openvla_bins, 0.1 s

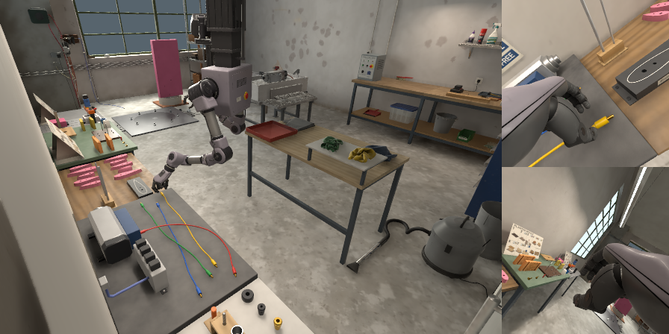R -495 -488 2139, -59 51 62, -68 -74 -4, 37, tips 15 21 125, 23 73 125, 5 73 125, -11 40 66, -27 38 59. L -552 135 1688, -5 85 52, 81 -27 52, 37, tips 15 -21 124, 23 -73 125, 5 -73 125, -11 -40 66, -27 -38 59. Base. Camera 989, 1 -88 -48

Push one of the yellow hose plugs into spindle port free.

128 128 128 128 128 128 100 128 128 128 128 128 128 128 128 128 128 128 128 128 128 128 128 131 131 128 128 128 85 128 125 128 128 130 128 128 131 128 128 128 128 128 128 128 128 128 128
